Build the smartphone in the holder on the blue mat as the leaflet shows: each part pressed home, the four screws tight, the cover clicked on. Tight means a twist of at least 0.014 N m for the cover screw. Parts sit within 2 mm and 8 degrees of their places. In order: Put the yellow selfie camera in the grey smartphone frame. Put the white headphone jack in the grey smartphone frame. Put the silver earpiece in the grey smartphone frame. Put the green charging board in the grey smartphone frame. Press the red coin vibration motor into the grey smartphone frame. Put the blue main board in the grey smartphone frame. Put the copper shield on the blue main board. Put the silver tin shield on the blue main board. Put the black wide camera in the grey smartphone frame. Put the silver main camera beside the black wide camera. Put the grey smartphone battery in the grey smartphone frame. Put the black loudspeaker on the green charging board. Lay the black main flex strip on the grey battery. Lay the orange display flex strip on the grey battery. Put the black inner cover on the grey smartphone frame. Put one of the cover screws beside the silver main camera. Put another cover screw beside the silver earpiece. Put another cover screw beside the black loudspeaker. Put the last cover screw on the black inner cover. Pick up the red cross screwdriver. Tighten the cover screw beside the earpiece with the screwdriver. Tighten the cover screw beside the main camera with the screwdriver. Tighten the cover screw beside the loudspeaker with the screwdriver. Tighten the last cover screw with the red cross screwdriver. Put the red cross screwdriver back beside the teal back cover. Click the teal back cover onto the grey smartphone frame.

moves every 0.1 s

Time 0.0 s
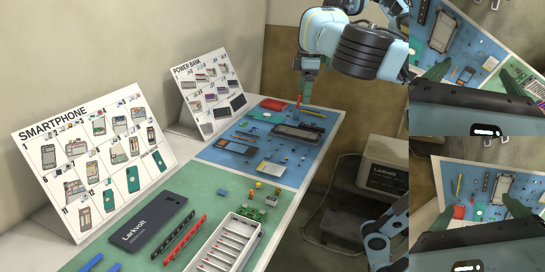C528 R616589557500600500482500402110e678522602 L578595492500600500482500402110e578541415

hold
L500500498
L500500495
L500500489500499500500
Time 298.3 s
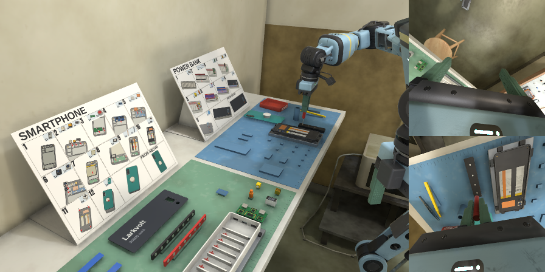C528 R601633553499600500448500414012e671564583 L578599353500600500507500400110e626558294

R500503500
hold
hold
R500503500500495500500
R500503499500489500500
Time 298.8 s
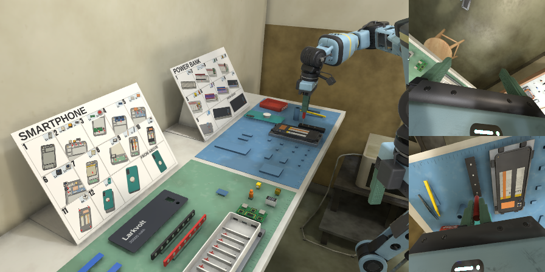C528 R601633553499600500453500412012e671564583 L578599353500600500507500400110e626558294

R500503499500483500500
R500503500500480500500
R500503500500482500500
R500503500500486500500
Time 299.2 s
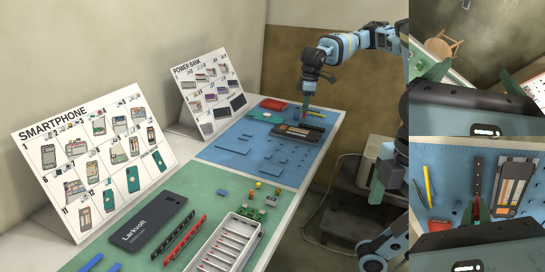C528 R601633552499600500477500403012e671564583 L578599353500600500507500400110e626558294

hold
hold
R500503500500499499500
hold
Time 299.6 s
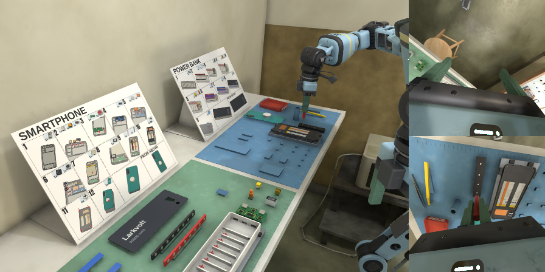C528 R601633552499600501481500402012e671564583 L578599353500600500507500400110e626558294

hold
R501503499500507500500
R501503499500514500500
R501503499499517500500
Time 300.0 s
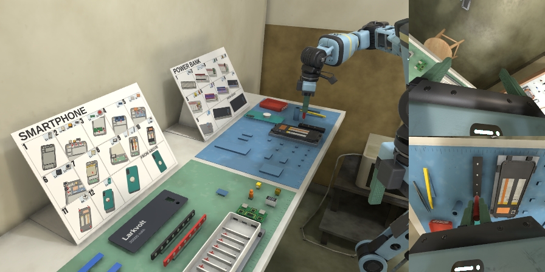C528 R601633552499600501468501405012e671565583 L578599353500600500507500400110e626558294

R501503500499518500500
R501503500499518500500
R501503499500516499500
R500503499500509499500
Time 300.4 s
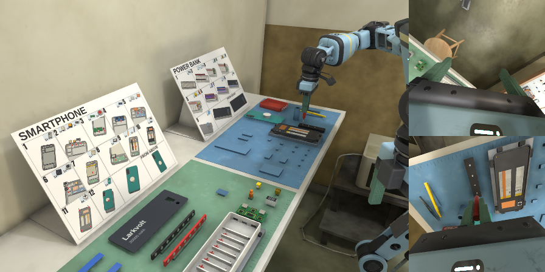C528 R601633552499600501447501415012e671564583 L578599353500600500507500400110e626558294

hold
R500503500499501500500
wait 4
R500502500
R500501500
R500499500
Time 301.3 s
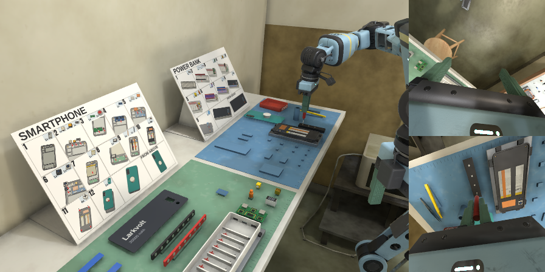C528 R601633552499600500446500416012e671564583 L578599353500600500507500400110e626558294

R501497499
R501496499
R500496500
R500497501
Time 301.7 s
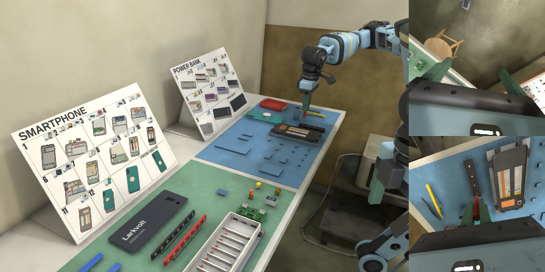C528 R602632552499600500446500416012e671564583 L578599353500600500507500400110e626558294

R500498501
R500498500
R500499500
hold
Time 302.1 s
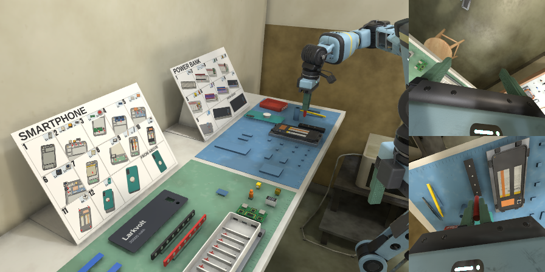C528 R602631552499600500446500416012e672564583 L578599353500600500507500400110e626558294

hold
R500499500
R500498500
R500496500
R500495500500501500500
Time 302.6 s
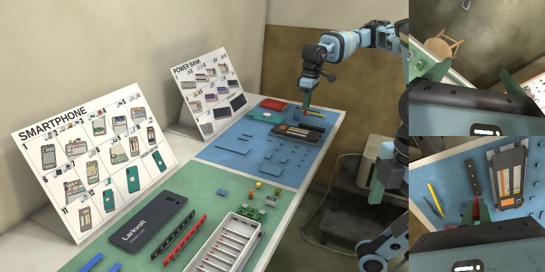C528 R602630552499600500446500416012e672563583 L578599353500600500507500400110e626558294

R500493500500506500500
R500491500500512500500
R501490499500515500500
R501490499500516500500
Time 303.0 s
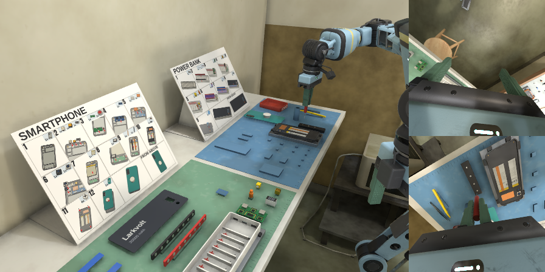C528 R602626552499600500431500427012e672562583 L578599353500600500507500400110e626558294

R500490499500517500500
R500490500500516499500
R500490501500516499500
R499491502500516500500
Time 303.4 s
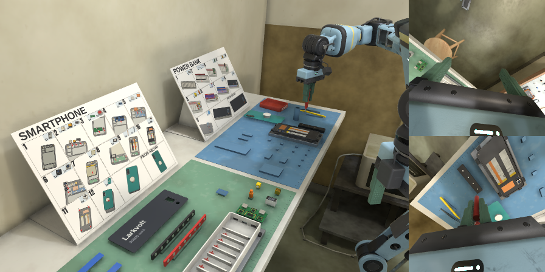C528 R602621552500600501415500447012e672562583 L578599353500600500507500400110e626558294

R499492505500516500500
R499494507500516500500
R499496509500517500500
R499498510500517500500
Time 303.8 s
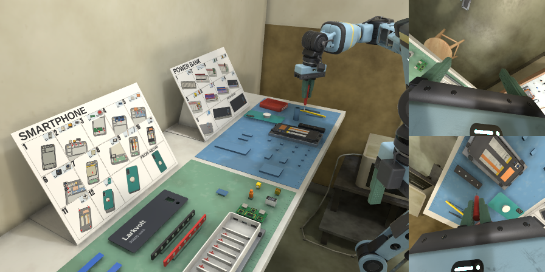C528 R601619556500600500405500470012e673560583 L578599353500600500507500400110e626558294

R499500510500516500500
R499500510500516500500
R499499510500516500500
R498499510500516500500
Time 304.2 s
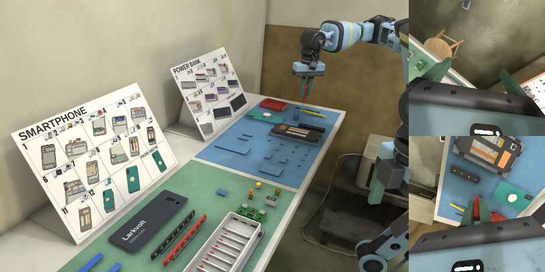C528 R601619560500600500400500494012e674559583 L578599353500600500507500400110e626558294

R498499510500517500500
R499500510500516500500
R499500510501516500500
R499499510501516500500
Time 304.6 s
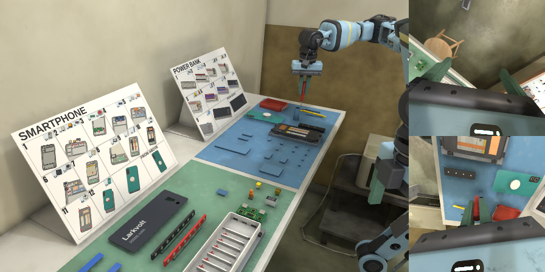C528 R600618564501600501402500519012e675559583 L578599353500600500507500400110e626558294

R499499510500516500500
R499499510500517500500
R499500510500517500500
R499501509500515500500
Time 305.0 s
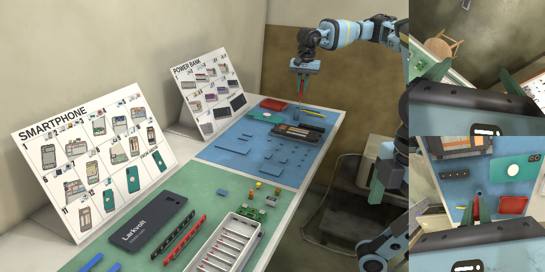C528 R600618569501600500410501543012e675558583 L578599353500600500507500400110e626558294

R498503508500512500500
R499506506500508500500
R500508503
R500509501
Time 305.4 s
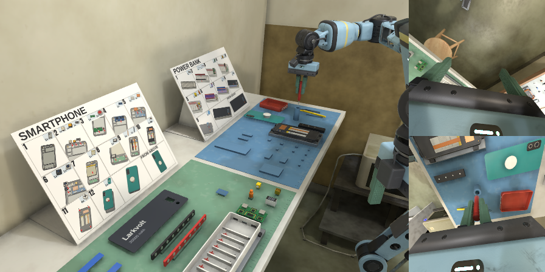C528 R600621571501600500414501551012e675558583 L578599353500600500507500400110e626558294

R500510501500500501500
R500511501
R500510501
R500510500
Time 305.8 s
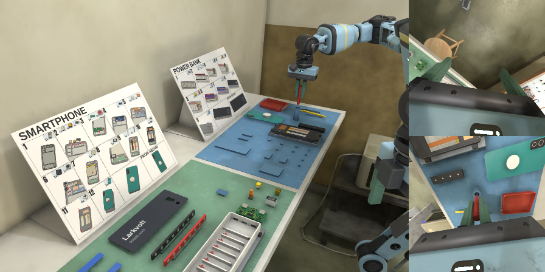C528 R600626571500600500414500551012e675559583 L578599353500600500507500400110e626558294

R500508500
R500506500
R500504500
hold
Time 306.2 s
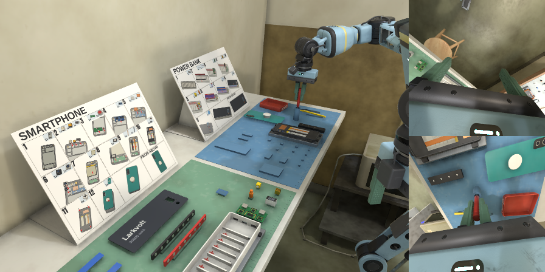C528 R600628571500600500414500551012e675560583 L578599353500600500507500400110e626558294

R499501500
hold
R500500500
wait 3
R500501500
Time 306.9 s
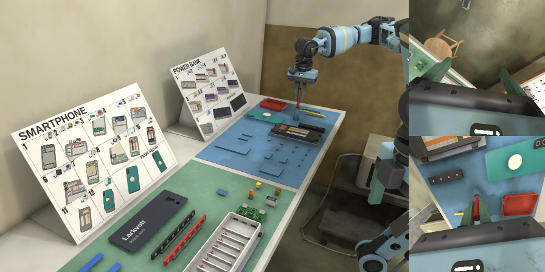C528 R600628571500600500414500551012e675560583 L578599353500600500507500400110e626558294

R500502500
R500503500
R501503500
R501503499
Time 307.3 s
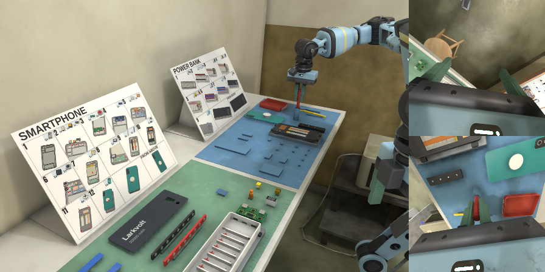C528 R600629571500600500414500551012e675560583 L578599353500600500507500400110e626558294

R501503499
R500503500
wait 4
R499502501
hold
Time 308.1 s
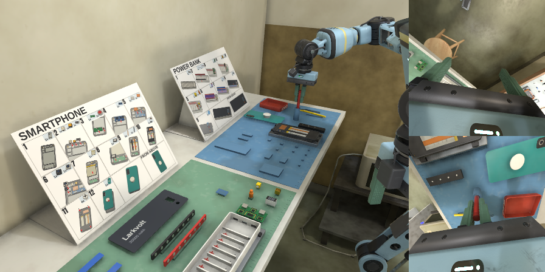C528 R600630571500600500414500551012e674560583 L578599353500600500507500400110e626558294

R499501501
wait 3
R499500501
R499500500
hold
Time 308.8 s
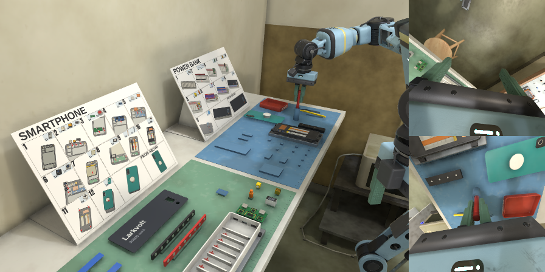C528 R599630571500600500414500551012e674560583 L578599353500600500507500400110e626558294

R500499499
hold
hold
hold
R501500501
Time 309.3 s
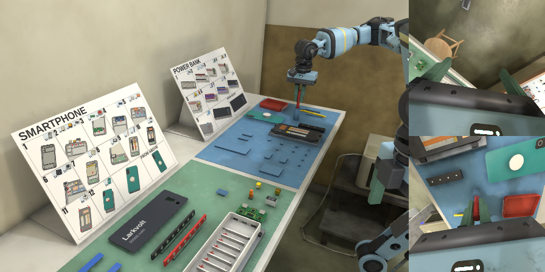C528 R599630571500600500414500551012e674560583 L578599353500600500507500400110e626558294

R501501501
hold
R500501501
hold
hold
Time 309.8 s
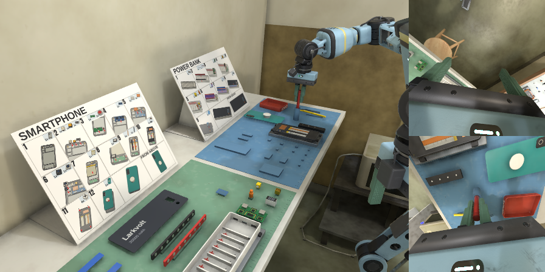C528 R600630571500600500414500551012e675560583 L578599353500600500507500400110e626558294

R500501500
R500502500
R500503500
hold
R500504500
hold
hold
R500503500
R500502500
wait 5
R499502499
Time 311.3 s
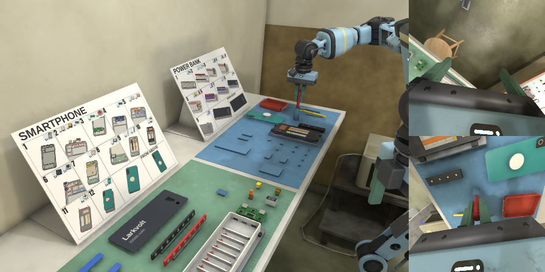C528 R600630571500600500414500551012e674560583 L578599353500600500507500400110e626558294

hold
hold
R499502499500500500500
hold
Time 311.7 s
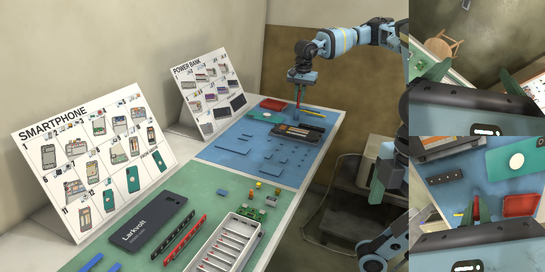C528 R600630571501600501414500551012e674561583 L578599353500600500507500400110e626558294

R499501499
hold
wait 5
R500500499
hold
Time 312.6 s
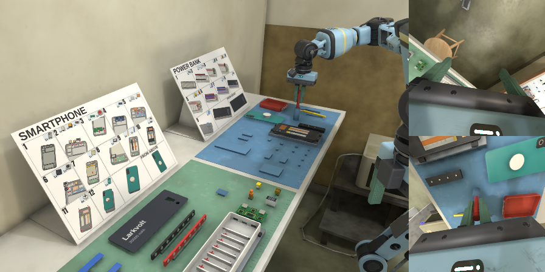C528 R599630571500600501414500551012e674561583 L578599353500600500507500400110e626558294

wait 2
R500501500
R500503500
R500504500
R501505500
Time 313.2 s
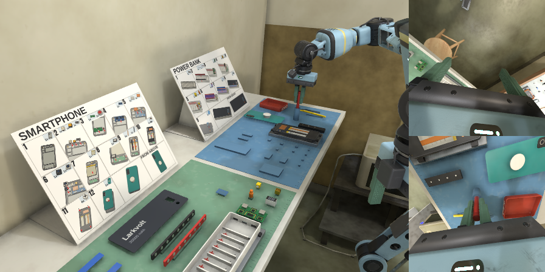C528 R599631571500600501414500551012e674561583 L578599353500600500507500400110e626558294

R501505500
R500505500
R500506500
R500506500
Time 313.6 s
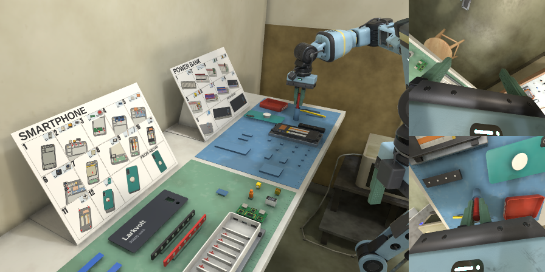C528 R600634571500600501414500551012e674562583 L578599353500600500507500400110e626558294

R501505500
R501504500
R501503499
hold
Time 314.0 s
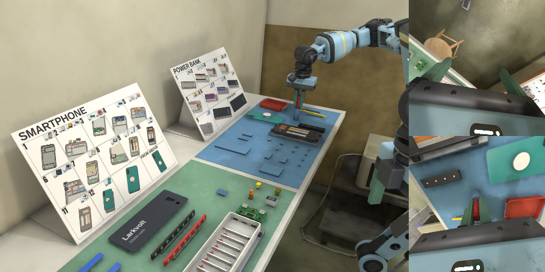C528 R600635571500600501414500551012e674562583 L578599353500600500507500400110e626558294

hold
hold
R501501499499500500519
hold
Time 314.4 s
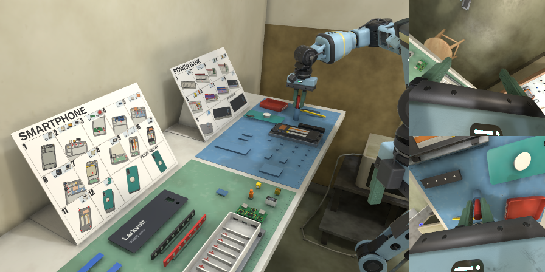C528 R600636571500600500414500551025e674562583 L578599353500600500507500400110e626558294

R500501500
hold
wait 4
R499499500
hold
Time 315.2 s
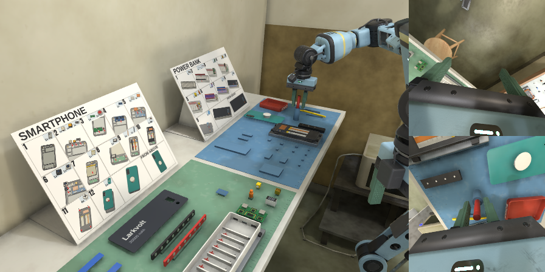C528 R600636571500600500414500551031e674562583 L578599353500600500507500400110e626558294

hold
hold
R499500498
R498499496
R496499493
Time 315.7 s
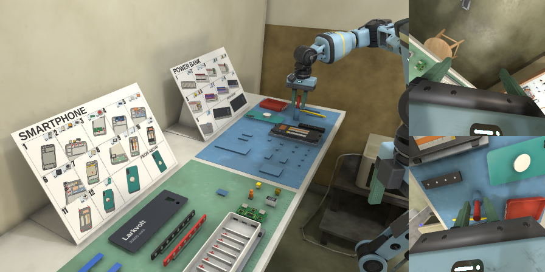C528 R599636570500600500414500551031e673562583 L578599353500600500507500400110e626558294

R493500489
R492501485
R493502482
R499504479
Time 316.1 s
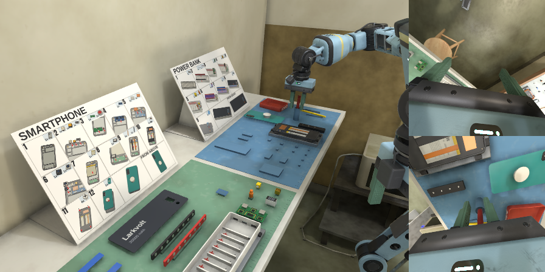C528 R596636564500600500414500552031e670567583 L578599353500600500507500400110e626558294

R504507477500500499492
R508509478
R510510480500500500492
R509513486500500500492
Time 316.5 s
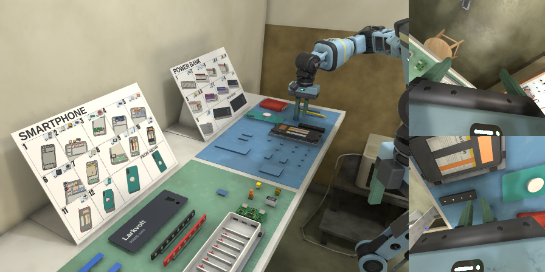C528 R599639554501600500414500552019e669569583 L578599353500600500507500400110e626558294

R507515492500500500492
R505516496
R502513498
R500509500
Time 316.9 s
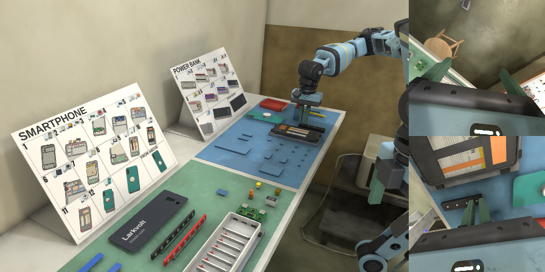C528 R601646552501600500414500552011e669570582 L578599353500600500507500400110e626558294

R500505500
R500503500
R500501500
hold
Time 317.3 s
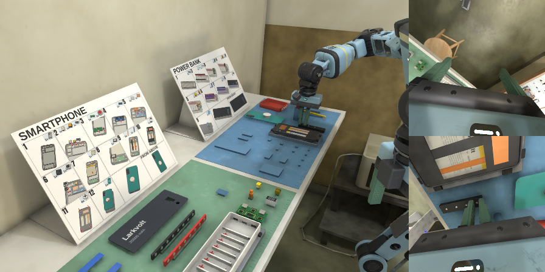C528 R601647552501600500414500552011e669571582 L578599353500600500507500400110e626558294

hold
R500500501
R500501501
R501502501
R501502500
R501502501
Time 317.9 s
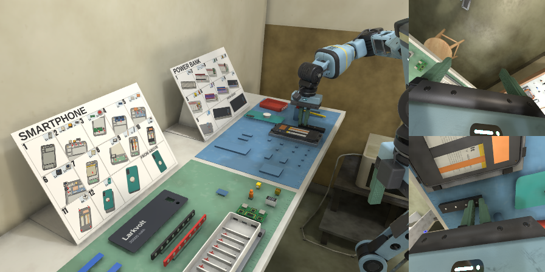C528 R601648552501600500414500552011e669571582 L578599353500600500507500400110e626558294

hold
hold
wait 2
R500501500500500500495
hold
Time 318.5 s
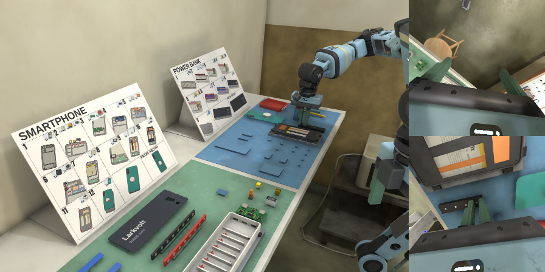C528 R601648553500600500414500551008e669571582 L578599353500600500507500400110e626558294

hold
hold
hold
hold
